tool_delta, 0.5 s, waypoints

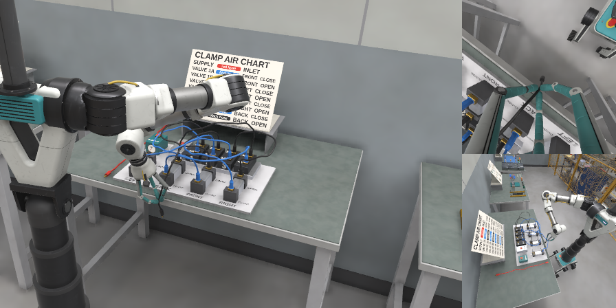R -215 949 1358, 25 93 27, -95 17 27, 6, tips 0 -9 200, 8 5 199, -9 6 199. Base. Camera 1803, 2 48 87, 100 -5 0

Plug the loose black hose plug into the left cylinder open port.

R500508497492528531497t500502499i500499500m501499499 B500500500
